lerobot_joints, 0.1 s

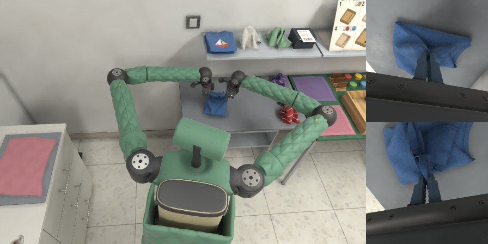R joints 102 48 -101 112 -84 71 -27, 738 -144 833, 10 21 -97, 99 0 10, 7. L joints 98 31 -96 107 93 -72 -14, 736 -34 833, 11 -22 -97, 99 0 11, 5. Torso joints 455. Base. Camera -489 7 2120, 61 6 -79, 14 -99 3
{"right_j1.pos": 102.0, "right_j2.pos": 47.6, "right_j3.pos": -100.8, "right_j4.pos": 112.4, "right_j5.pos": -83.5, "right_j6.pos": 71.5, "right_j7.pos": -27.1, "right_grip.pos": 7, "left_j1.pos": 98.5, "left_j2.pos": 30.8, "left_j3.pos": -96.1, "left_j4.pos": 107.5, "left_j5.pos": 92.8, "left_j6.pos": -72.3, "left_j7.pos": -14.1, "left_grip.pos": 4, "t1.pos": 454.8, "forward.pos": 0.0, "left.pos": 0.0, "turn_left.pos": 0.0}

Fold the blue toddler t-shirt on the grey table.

{"right_j1.pos": 100.6, "right_j2.pos": 45.4, "right_j3.pos": -100.9, "right_j4.pos": 106.9, "right_j5.pos": -79.7, "right_j6.pos": 72.9, "right_j7.pos": -30.7, "right_grip.pos": 7, "left_j1.pos": 96.7, "left_j2.pos": 29.6, "left_j3.pos": -95.7, "left_j4.pos": 102.1, "left_j5.pos": 96.9, "left_j6.pos": -73.6, "left_j7.pos": -18.6, "left_grip.pos": 2, "t1.pos": 454.8, "forward.pos": -0.1, "left.pos": 0.0, "turn_left.pos": 0.0}
